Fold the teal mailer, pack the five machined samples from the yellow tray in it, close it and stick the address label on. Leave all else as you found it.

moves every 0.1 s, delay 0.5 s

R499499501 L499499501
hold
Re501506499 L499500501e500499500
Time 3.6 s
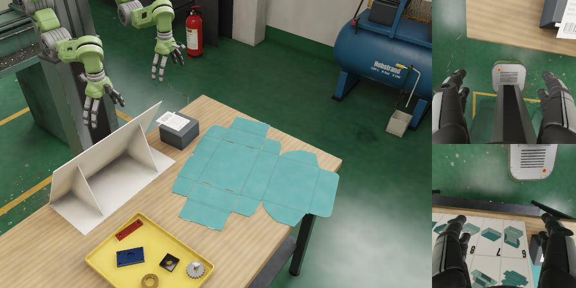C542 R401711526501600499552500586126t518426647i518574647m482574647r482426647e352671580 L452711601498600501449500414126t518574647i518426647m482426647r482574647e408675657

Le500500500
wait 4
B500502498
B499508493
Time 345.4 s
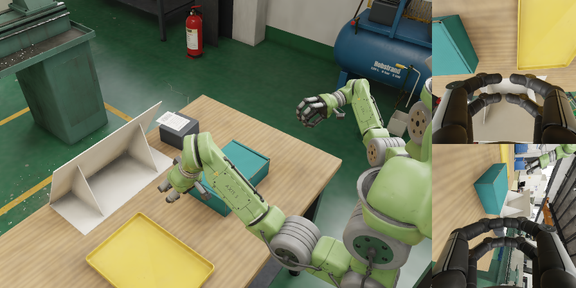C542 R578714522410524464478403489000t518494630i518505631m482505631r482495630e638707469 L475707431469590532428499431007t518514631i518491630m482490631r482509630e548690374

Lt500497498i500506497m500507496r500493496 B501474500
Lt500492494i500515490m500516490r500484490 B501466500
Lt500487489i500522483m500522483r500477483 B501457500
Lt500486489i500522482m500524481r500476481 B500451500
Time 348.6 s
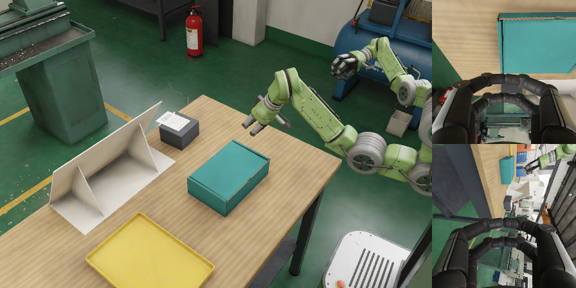C542 R625714600415524453480403486000t518494630i518505631m482505631r482495630e690707557 L534707497465590528437499423000t518506630i518496630m482495631r482505630e615690450

B504454579
B504453583
B504451585
B505450586
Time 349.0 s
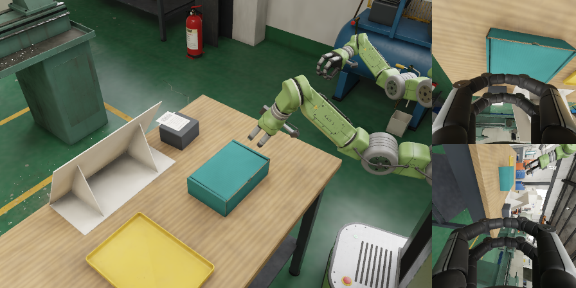C542 R609714600425524439483403483000t518494630i518505631m482505631r482495630e680707569 L537707483461590521451499413000t518506630i518496630m482495631r482505630e626690450

B505448589
B505448589
B505448589
B505449589
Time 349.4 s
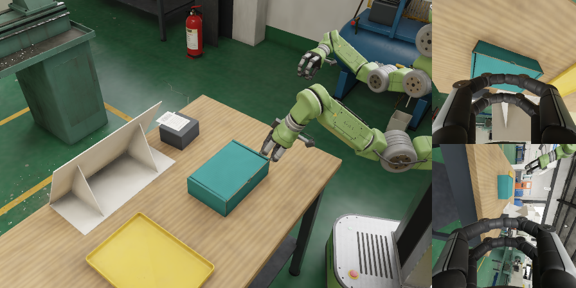C542 R588714596441524423487403479000t518494630i518505631m482505631r482495630e664707582 L545707465457590512472499404000t518506630i518496630m482495631r482505630e639690453

B505449588
B505450587
B504451584
B504453582
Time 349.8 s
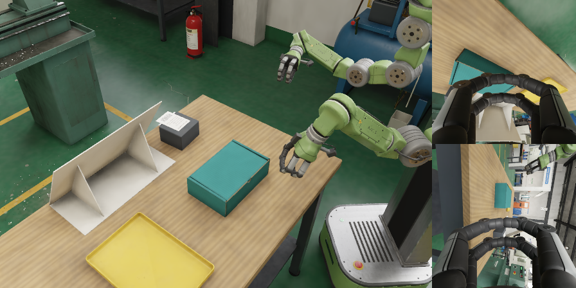C542 R570714587459524412492403477000t518494630i518505631m482505631r482495630e649707590 L556707450456590502494499400000t518506630i518496630m482495631r482505630e649690459

B504454578
B504457574
B503460569
B502463565
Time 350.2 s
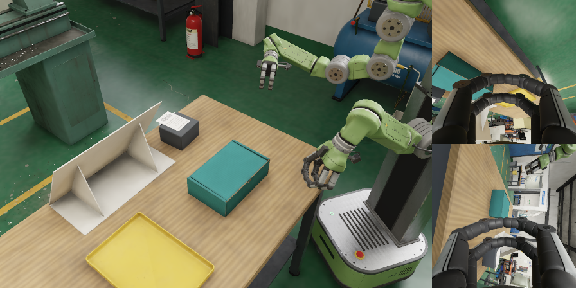C542 R549714570485524404499403476000t518494630i518505631m482505631r482495630e622707595 L575707436457590490522499402000t518506630i518496630m482495631r482505630e662690471

B502465560
B502469553
B502472547
B501477541
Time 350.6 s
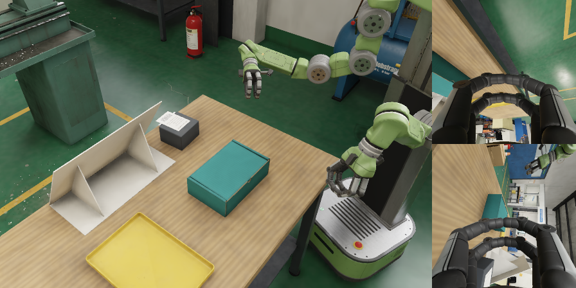C542 R537714554507524403504403476000t518494630i518505631m482505631r482495630e604707594 L591707428460590480543499410000t518506630i518496630m482495631r482505630e669690481

B501480534
B501485526
B500489519
B500493512
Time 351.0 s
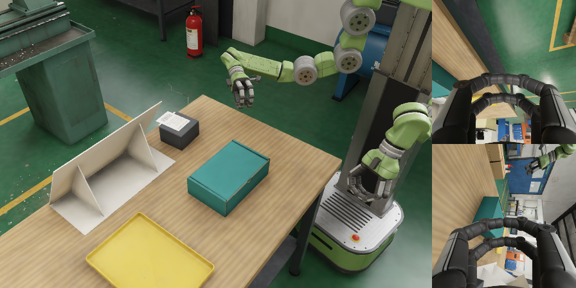C542 R531714540522524406508403477000t518494630i518505631m482505631r482495630e590707591 L605707425464590474557499418000t518506630i518496630m482495631r482505630e673690489

hold
B499496502
B498492503
B497484506
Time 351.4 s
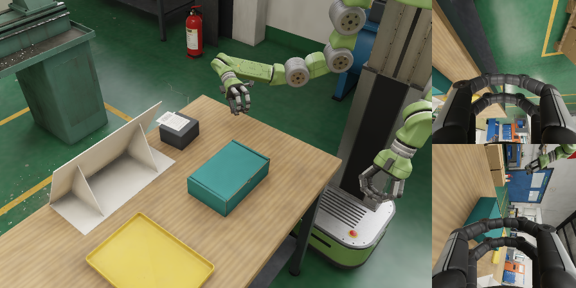C542 R528714532531524408510403478000t518494630i518505631m482505631r482495630e584707589 L612707424467590471564499424000t518506630i518496630m482495631r482505630e674690494

B497478508
B495471510
B494465512
B493460515
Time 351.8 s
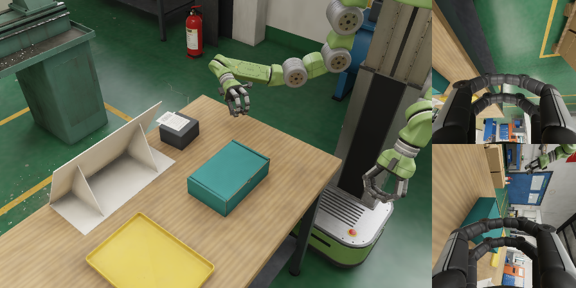C542 R527714531532525409511403478000t518494630i518505631m482505631r482495630e582707589 L614707424467590470566499425000t518506630i518496630m482495631r482505630e674690496

B493455517
B493450518
B492446519
B491442521
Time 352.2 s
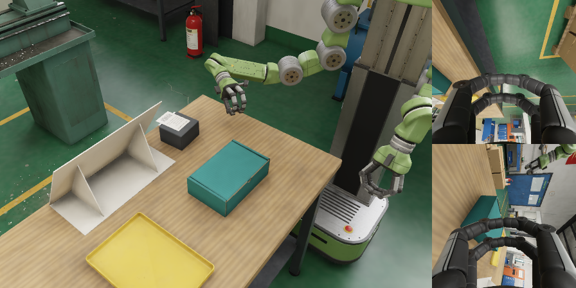C542 R522714535535525409511403478000t518494630i518505631m482505631r482495630e574707595 L611707430468590470568499426000t518506630i518496630m482495631r482505630e668690505

B490438522
B490435523
B490434524
B490432525
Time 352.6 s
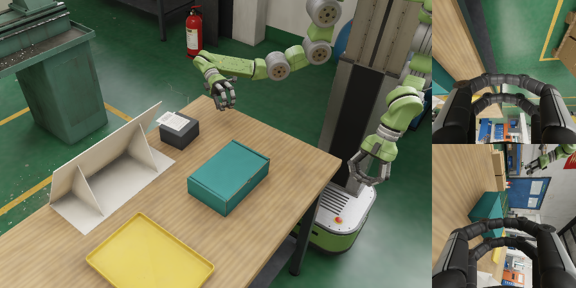C542 R512714542539525411512403479000t518494630i518505631m482505631r482495630e560707606 L606707442469590468571499430000t518506630i518496630m482495631r482505630e659690520

B490431525
B490430525
B489430526
B489431525
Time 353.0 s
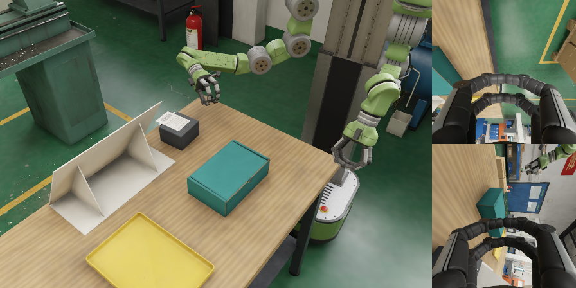C542 R497714552545524414514403480000t518494630i518505631m482505631r482495630e540707618 L597707458471590466575499434000t518506630i518496630m482495631r482505630e645690539

B490433525
B490435524
B490437523
B491440521
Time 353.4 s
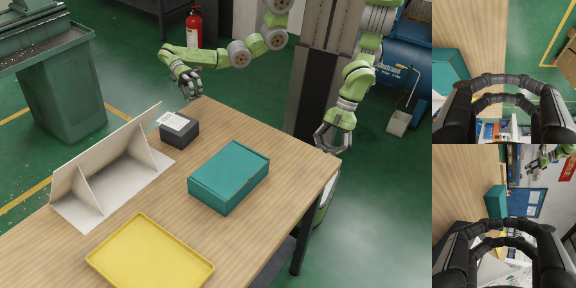C542 R479714561551524417515403481000t518494630i518505631m482505631r482495630e518707630 L586707474474590464580499440000t518506630i518496630m482495631r482505630e628690558

B492444520
B492449518
B492454517
B493459515
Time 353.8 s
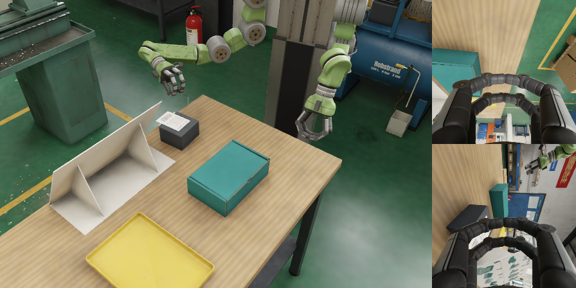C542 R462714568556524421516403482000t518494630i518505631m482505631r482495630e497707640 L574707490477590462584499446000t518506630i518496630m482495631r482505630e611690576

B494464513
B495469511
B496475509
B497482507
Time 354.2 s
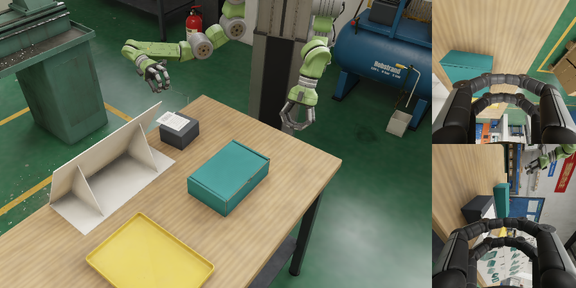C542 R447714574561524424517403483000t518494630i518505631m482505631r482495630e479707647 L564707501479590461587499451000t518506630i518496630m482495631r482505630e596690589

B498489504
hold
hold
hold
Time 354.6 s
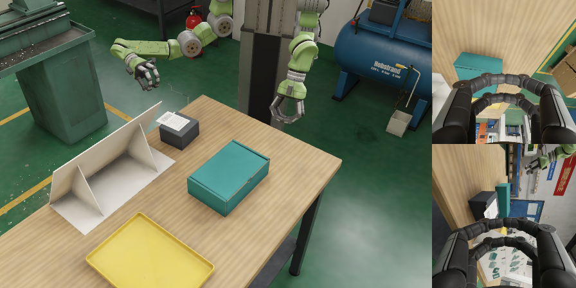C542 R438714577564524427518403483000t518494630i518505631m482505631r482495630e468707651 L557707509480590460589499454000t518506630i518496630m482495631r482505630e587690597

hold
hold
hold
hold
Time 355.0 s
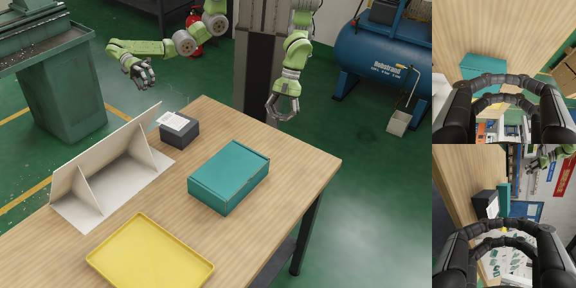C542 R436714577564524427518403483000t518494630i518505631m482505631r482495630e466707651 L555707511481590460589499455000t518506630i518496630m482495631r482505630e585690599

hold
hold
Rt500512492i500482488m500481488r500518488
Rt500501504i500493503m500493503r500507503
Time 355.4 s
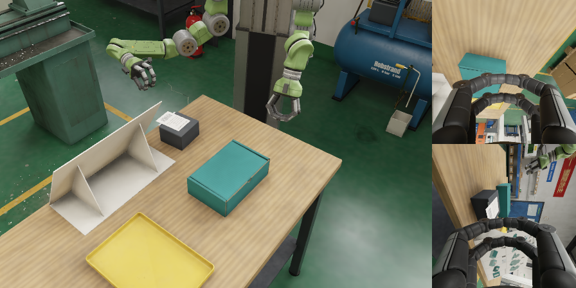C542 R436714577564524427518403483000t518494630i518505631m482505631r482495630e466707651 L556707510480590460589499455000t518506630i518496630m482495631r482505630e585690599

Rt500470519i500526519m500526519r500474519
Rt500450519i500552519m500552518r500448519
Rt500446510i500560510m500558509r500444510
Rt500463498i500542498m500542498r500458498
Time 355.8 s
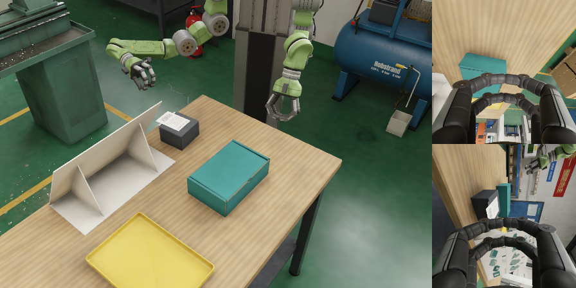C542 R436714577564524427518403483000t518494630i518505631m482505631r482495630e465707651 L556707511480590460589499455000t518506630i518496630m482495631r482505630e585690599

Rt500481497i500525495m500525495r500475495
Rt500491497
Rt500495499i500506498
Rt500496499r500498499
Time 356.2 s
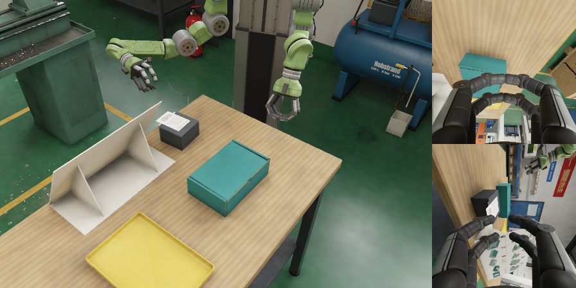C542 R436714577564524427518403483067t518456651i518539652m482540652r482461652e465707651 L556707511481590460589499455000t518506630i518496630m482495631r482505630e585690599

R501501500t500503500i500498500m500498500r500501500
R501512491497498496500t500513500i500493500m500492500r500507500
R502526479493496491500i500489500m500489500r500511500
R502534471492496489500t500509499i500490499m500490499r500510499
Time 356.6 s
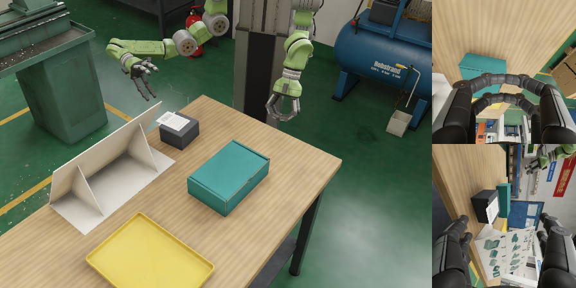C542 R436714577564524427518403483126t518428647i518573647m482573647r482427647e465707651 L556707511480590460589499455000t518506630i518496630m482495631r482505630e585690599

R503535469492497490500t500506499i500490499m500490499r500510499
R508533469493498493500t500505500i500489500m500489500r500510500
R514530471495499495500t500505500i500488500m500488500r500511500
R513519480498500497500t500505500i500488500m500488500r500512500
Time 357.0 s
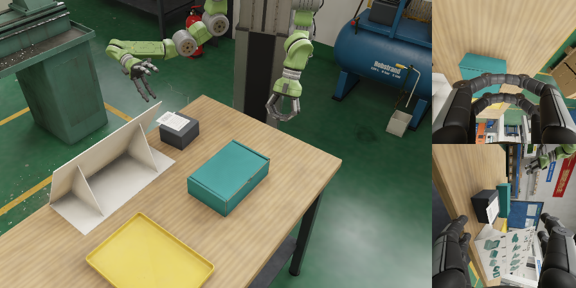C542 R436717575567520428515402486117t518435647i518568647m482568647r482431648e463708649 L556707511480590460589499455000t518506630i518496630m482495631r482505630e585690599

Rt500507500i500488500m500488500r500511500
Rt500508500i500488500m500488500r500511500
R501500502t500508500i500488500m500488500r500512500
Rt500508500i500488500m500488500r500512500
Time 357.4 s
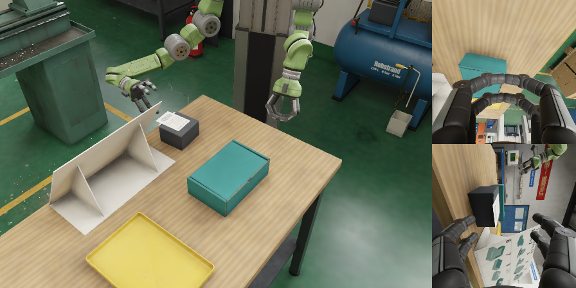C542 R438731562572503431502400498095t518443647i518554647m482554647r482445647e456708640 L555707510481590460589499455000t518506630i518496630m482495631r482505630e585690599

Rt500509500i500488500m500488500r500512500
Rt500510500i500495500m500495500r500505500
Rt500512500i500495500m500495500r500506500
Rt500512500
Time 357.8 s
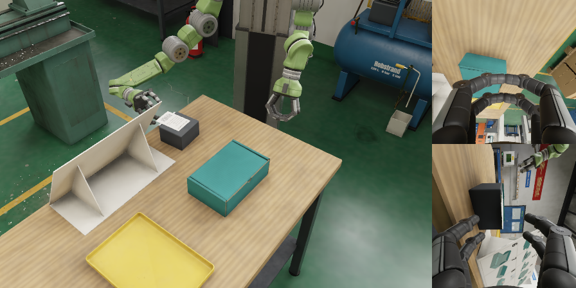C542 R440734558572500431500400499075t518451647i518541647m482542647r482457647e456708639 L556707510480590460589499455000t518506630i518496630m482495631r482505630e585690599

Rt500504499i500490498m500490498r500510498
Rt500511497i500480494m500480494r500521494
R503499498t500502500i500502500m500501500r500499500
R510499492i500508502r500493502
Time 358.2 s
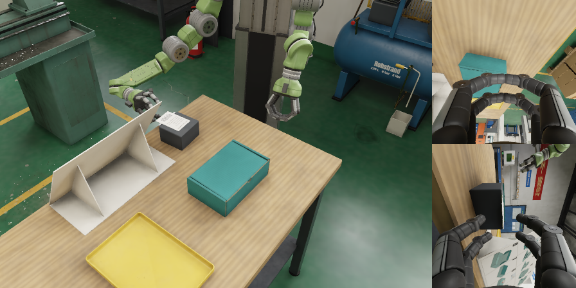C542 R440734558572501430500400499049t518464647i518529647m482529647r482470647e456709639 L556707510481590460589499455000t518506630i518496630m482495631r482505630e585690599

R517499487m500511503
R519500484
R517500485
R510500491
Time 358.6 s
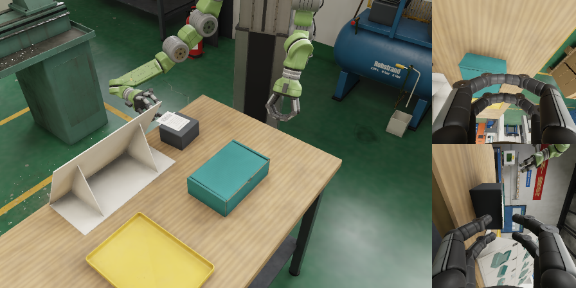C542 R440734559572501430500400499023t518476645i518515644m482515644r482484644e457709639 L556707511480590460589499455000t518506630i518496630m482495631r482505630e585690599

hold
hold
hold
hold
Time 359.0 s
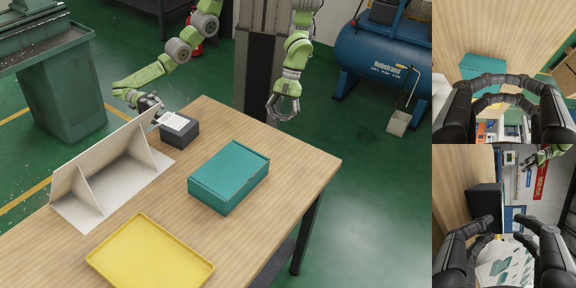C542 R446734553572501431500400499036t518474646i518526647m482525647r482474647e460710637 L556707510481590460589499455000t518506630i518496630m482495631r482505630e585690599

Rt500501500i500499500m500499500r500502500
Rt500505500i500495500m500495500r500505500
Rr500505500
Rt500505500i500495500m500495500r500505500
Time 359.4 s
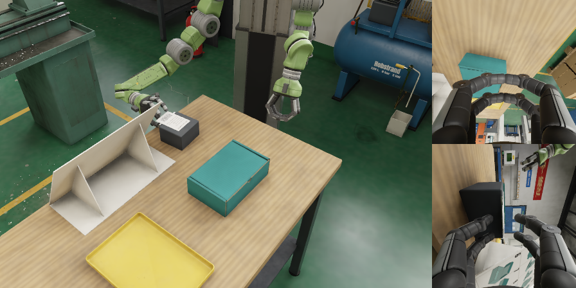C542 R448735551572501430500400499036t518474646i518526647m482526647r482474647e461710637 L556707511480590460589499455000t518506630i518496630m482495631r482505630e585690599

Rt500505500i500495500m500495500r500506500
Rt500505500i500495500m500495500r500505500
Rt500505500i500495500m500495500r500506500
Rt500505500i500495500m500495500r500506500
Rt500505500i500495500m500495500r500506500
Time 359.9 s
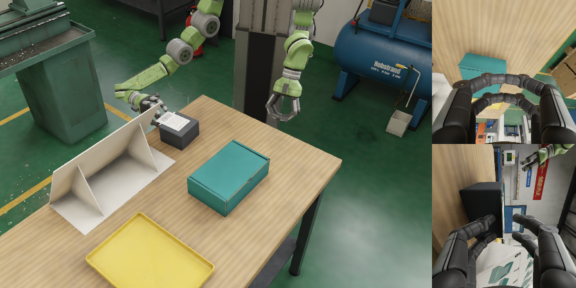C542 R448735551572501430500400499026t518479646i518521647m482521647r482479647e461710637 L556707510480590460589499455000t518506630i518496630m482495631r482505630e585690599

Rt500505500i500495500m500495500r500506500
Rt500505500i500495500m500495500r500506500
Rt500505500i500495500m500495500r500506500
Rt500505500i500495500m500495500r500505500
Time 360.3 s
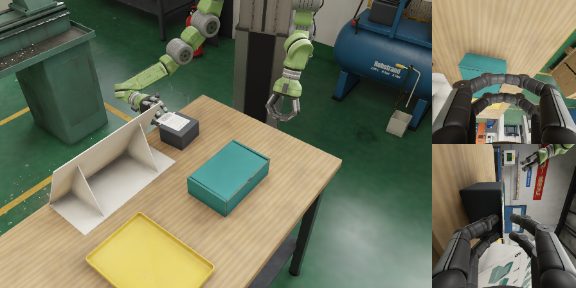C542 R448735551572501430500400499014t518486646i518516647m482515647r482486647e461710637 L556707511480590460589499455000t518506630i518496630m482495631r482505630e585690599

Rt500504500i500495500m500495500
Rt500505497i500491495m500490495r500510495
Rt500514492i500478487m500478487r500523486
Rt500522485i500468478m500468477r500534476
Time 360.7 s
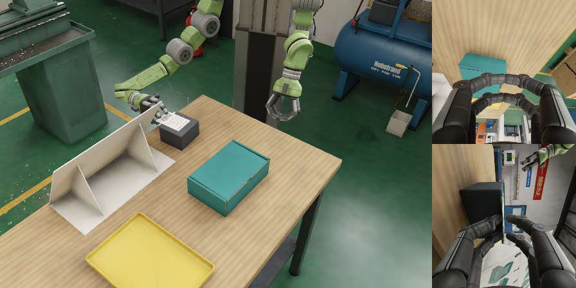C542 R448735551572501430500400499002t518492646i518510647m482509647r482493647e461710637 L556707511480590460589499455000t518506630i518496630m482495631r482505630e585690599

Rt500523486i500468479m500467478r500534476
Rt500522486
Rr500533477
hold
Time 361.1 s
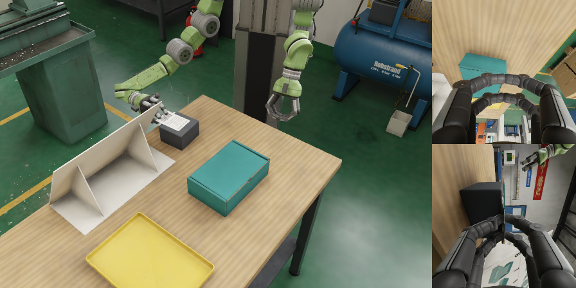C542 R448735551572501430500400499000t518495646i518506646m482507646r482495646e461710637 L556707510480590460589499455000t518506630i518496630m482495631r482505630e585690599

hold
R497498504
R492497507
R488495510
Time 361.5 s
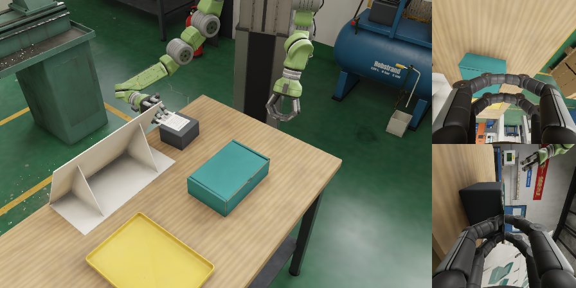C542 R448735551572501430500400499000t518496645i518506645m482506646r482496646e461710637 L556707510480590460589499455000t518506630i518496630m482495631r482505630e585690599

R488495510
R490484508500500501500
R493470507501500502500
R496458505502500503500
R499454503502500503500
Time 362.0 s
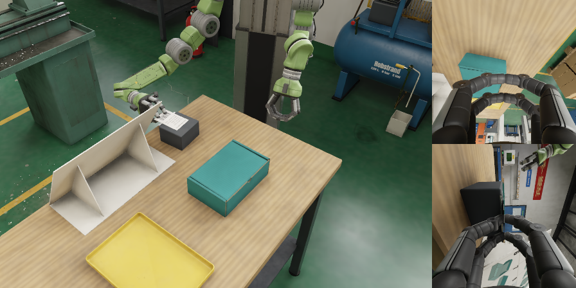C542 R445734553572501430500400499000t518496645i518506645m482506646r482496646e459710638 L556707510480590460589499455000t518506630i518496630m482495631r482505630e585690599

R502453500502500503500
R505454498503500504500
R508454496503500505500
R510456495503500505500
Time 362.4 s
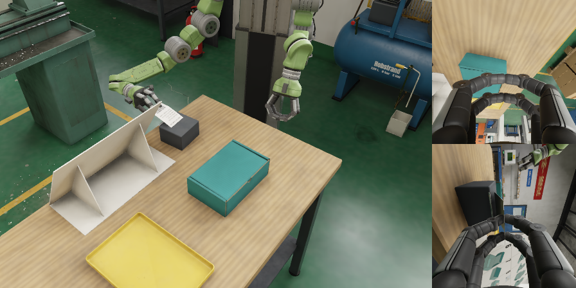C542 R441724556571504430502400497000t518496645i518506645m482506646r482496646e460708640 L556707510481590460589499455000t518506630i518496630m482495631r482505630e585690599

R508468496502500503500
R504485499
hold
hold
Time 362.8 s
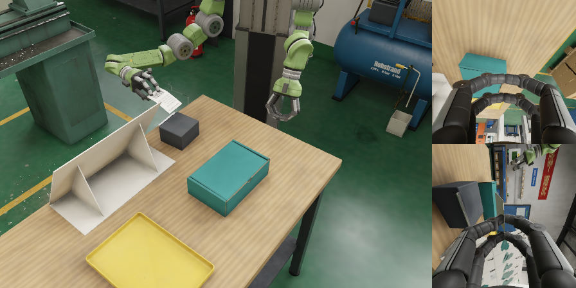C542 R443705555570511430508401492000t518496645i518506645m482506646r482496646e462705640 L556707511481590460589499455000t518506630i518496630m482495631r482505630e585690599

hold
R501499501
hold
hold
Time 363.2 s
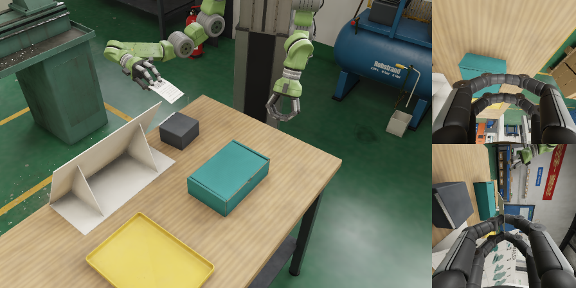C542 R444697554570515430511401490000t518496645i518506645m482506646r482496646e462703640 L556707511480590460589499455000t518506630i518496630m482495631r482505630e585690599

hold
R521499488500501500500 L496501496498503502500
R541498475 L492504491496506504500
R552497467500502500500 L490505487496507504500
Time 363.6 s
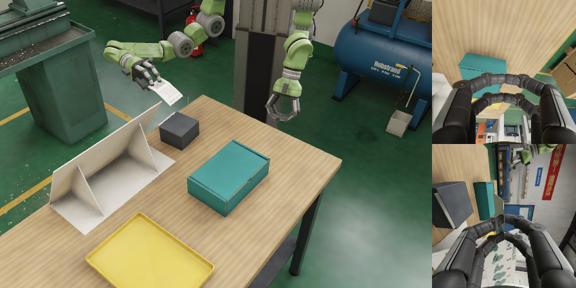C542 R444697554570514430511401491000t518496645i518506645m482506646r482496646e462703640 L556707510480590460589499455000t518506630i518496630m482495631r482505630e585690599

R551497464500502500500 L490504486495507505500
R548500462500502500500 L489504486495507505500
R545503460500502500500 L488505486494507505500
R542505458500502499500 L487505485494507504500
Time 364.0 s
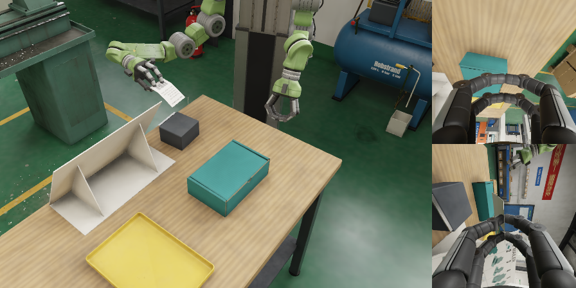C542 R449697551570514430511401490000t518496645i518506645m482506646r482496646e464704639 L554708509478589459588500452000t518506630i518496630m482495631r482505630e585690598

R539505456500502499500 L487504484494506504500
R537506454500502500500 L487505484494506504500
R536509453500502500500 L487507484494506505500
R536510453500502500500 L486509483494506505500
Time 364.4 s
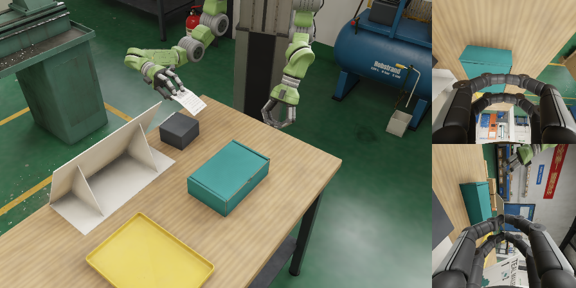C542 R471697533568515428511401490000t518496645i518506645m482506646r482496646e475708635 L549710503467584456582502443000t518506630i518496630m482495631r482505630e585693595

R537511453500502500500 L486509481494506504500
R537514456500502500500 L486511481494506503500
R535521460 L487513482495505503500
R532535469501502500500 L487514483496503503500
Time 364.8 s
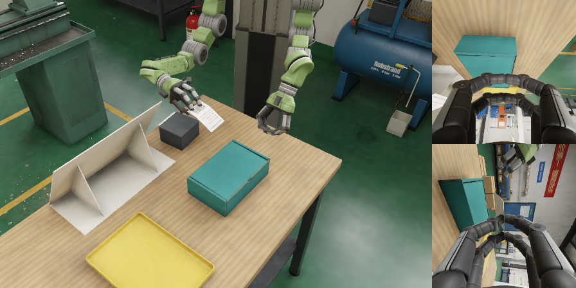C542 R487700514567514427510401489000t518496645i518506645m482506646r482496646e479706626 L543712496459578453576502435000t518506630i518496630m482495631r482505630e585695592

R526544480 L487512485497502502500
R516533491 L492507491
R506513498
hold
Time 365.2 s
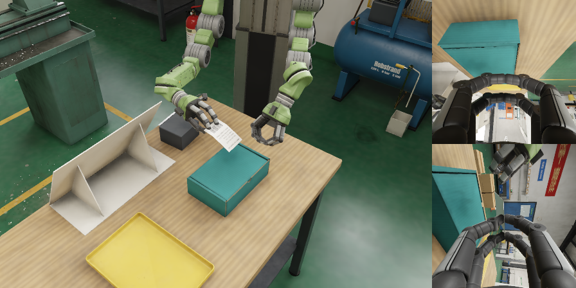C542 R502706495566514426509401489000t518496645i518506645m482506646r482496646e483703614 L537717488451573452570500429000t518506630i518496630m482495631r482505630e584697587

L500498503
hold
hold
R499500500 L499500500
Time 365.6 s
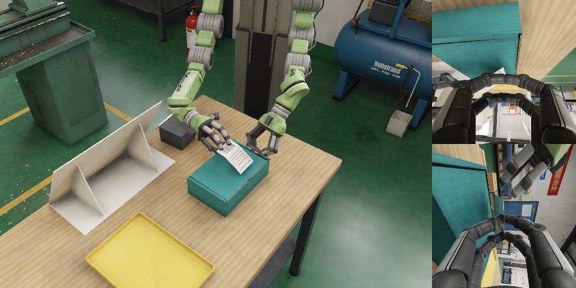C542 R509719489565515426509401488000t518496645i518506645m482506646r482496646e486703610 L533721483449571451569500428000t518506630i518496630m482495631r482505630e583697585

L498499501
R499499501
hold
hold
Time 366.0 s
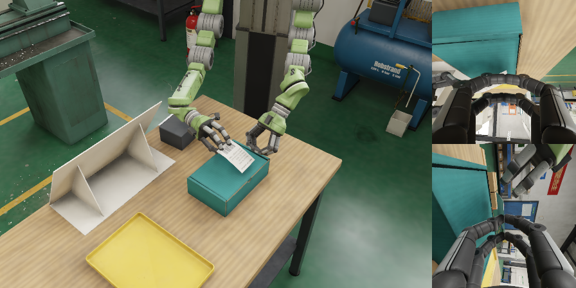C542 R509719490565515426509401488000t518496645i518506645m482506646r482496646e486703610 L533720483449571451569500428000t518506630i518496630m482495631r482505630e583697585

hold
R499504499500501500500
R498510498500502500500
R498512499500502501500
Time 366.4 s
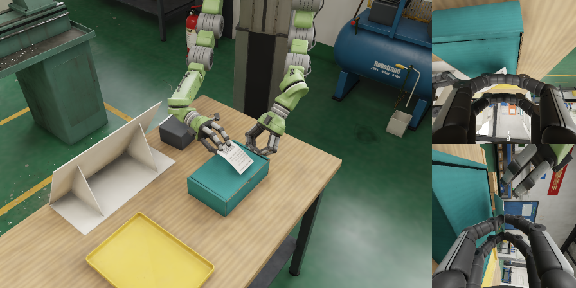C542 R509719489565515426509401488000t518496645i518506645m482506646r482496646e486703610 L533720483449571451569500428000t518506630i518496630m482495631r482505630e582697585

R499510501502501503500
R500505502510500509500
R501503502518500515500
R500502501522500519500
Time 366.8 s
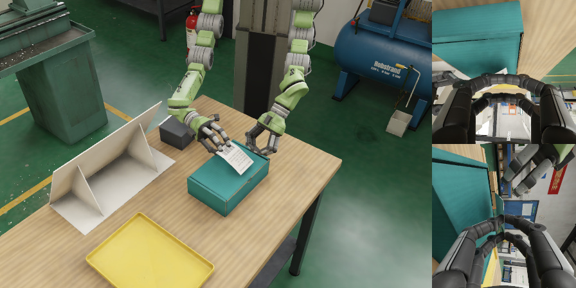C542 R508721489564515425509401488000t518496645i518506645m482506646r482496646e486703609 L533720483449571451569500428000t518506630i518496630m482495631r482505630e582697585

R500502500522500519500e505466481 L500500500e499500498
R499500500515501513500 L493506495
R499500501 L485512490
L480517489
